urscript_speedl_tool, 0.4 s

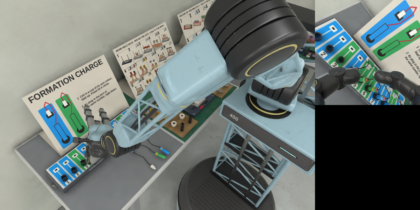R -257 745 551, -58 67 47, 6 -54 84, 22, tips 0 -24 158, 30 125 157, 0 22 160, -30 124 157. Base. Camera 915, 0 70 71, 100 -1 0

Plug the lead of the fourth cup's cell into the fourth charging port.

speedl(in_tool([0.011, 0.017, 0.014, 0.38, -0.02, -0.59]), a=5)
rq_move(217)
set_thumb([0.000, 0.000, 0.000])
set_index([0.000, 0.000, 0.000])
set_middle([0.000, 0.000, 0.000])
set_ring([0.000, 0.000, 0.000])
set_base([0.000, 0.000, 0.000])
